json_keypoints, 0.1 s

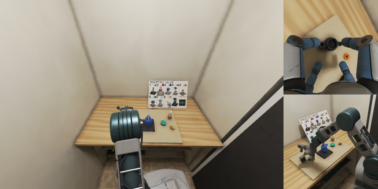R 605 167 89, 63 2 -78, -1 -100 -3, 76, tips 0 -48 158, 48 0 157, 0 47 158, -48 0 157. Base. Camera 25 147 755, 79 -15 -60, -18 -98 0
{"arm": {"points": [529.0, 164.8, 181.8, 605.2, 215.1, 90.2, 603.9, 118.8, 86.9], "thumb": [0.0, -47.9, 157.6], "index": [48.2, 0.0, 157.3], "middle": [0.0, 47.5, 157.7], "ring": [-48.3, 0.0, 157.3]}, "base": [0.0, 0.0, 0.000]}

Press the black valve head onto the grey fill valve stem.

{"arm": {"points": [559.7, 165.2, 187.7, 622.3, 209.1, 86.1, 620.3, 125.2, 83.4], "thumb": [0.0, -39.9, 155.5], "index": [36.4, 0.0, 154.6], "middle": [0.0, 35.2, 154.5], "ring": [-36.5, 0.0, 154.7]}, "base": [0.1, 0.0, 0.000]}
